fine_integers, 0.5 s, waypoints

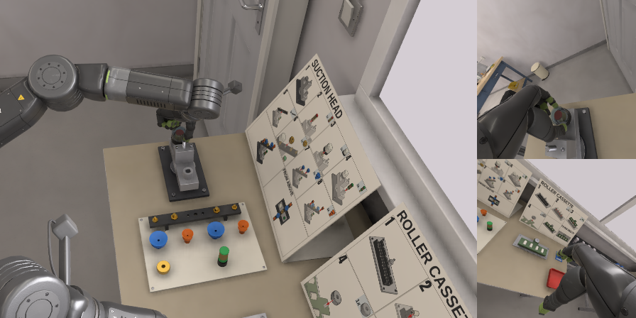R 525 -151 292, 0 0 -100, 100 0 0, 96, tips 15 -12 123, 21 106 124, 4 106 125, -13 107 122, -28 104 102. L 576 467 90, 0 0 -100, 59 -80 0, 21, tips 16 -23 125, 15 -74 126, 6 -44 74, -10 -40 66, -22 -39 59. Base. Camera 567 -392 954, 13 66 -74, 99 -7 11
52543,-15057,29235,-22199,-22210,46,9600,1497,-1197,12309,2111,10565,12424,396,10619,12530,-1254,10669,12162,-2815,10436,10223,57592,46704,9026,-29814,-9819,22,2115,1556,-2279,12487,1477,-7428,12571,644,-4361,7404,-1000,-4026,6586,-2162,-3940,5928,0,0,0

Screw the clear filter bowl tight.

52495,-15024,29263,-22198,-22207,57,9600,1493,-1193,12310,2112,10562,12425,393,10616,12531,-1256,10666,12164,-2816,10434,10224,57511,46665,8938,-31034,5076,30,508,1630,-3354,12214,1678,-5939,12266,649,-4367,6935,-996,-4023,6129,-2062,-3940,5629,5,2,-3
